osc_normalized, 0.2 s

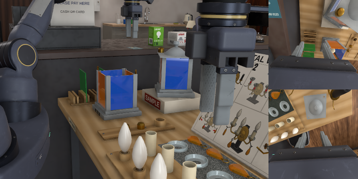R 489 -380 242, 0 0 -100, 0 -100 0, 46. L 470 505 282, 0 0 -100, 28 -96 0, 60. Base. Camera 318 -778 382, 13 96 -26, 99 -12 2

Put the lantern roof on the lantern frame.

[-0.002, -0.001, 0.001, 0.000, 0.000, 0.000, 0.17, -0.002, -0.001, 0.002, 0.000, 0.000, 0.000, -0.09, 0.020, 0.041, 0.000]
